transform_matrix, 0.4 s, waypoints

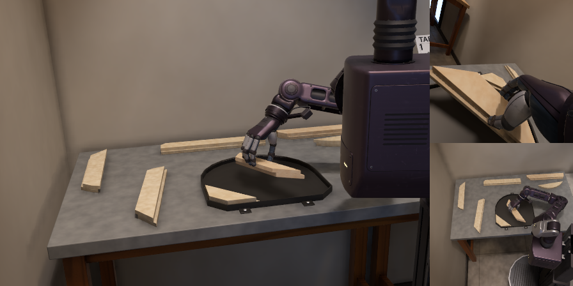R 276 -369 80, 7 11 -99, 76 63 13, 43, tips 13 12 105, 17 68 105, 4 68 105, -10 68 102, -23 63 92. Base. Camera 253 804 527, 12 -94 -32, -99 -11 -5
matrix: -0.641 0.764 0.073 0.276 0.767 0.632 0.113 -0.369 0.041 0.128 -0.991 0.080; gripper: 0.043; thumb: 0.013 0.012 0.105; index: 0.017 0.068 0.105; middle: 0.004 0.068 0.105; ring: -0.010 0.068 0.102; little: -0.023 0.063 0.092
base: 0.000 0.000 0.000

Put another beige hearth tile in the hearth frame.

matrix: -0.815 0.573 0.085 0.315 0.579 0.806 0.124 -0.337 0.002 0.151 -0.989 0.081; gripper: 0.028; thumb: 0.014 0.049 0.092; index: 0.018 0.047 0.100; middle: 0.003 0.056 0.102; ring: -0.010 0.062 0.101
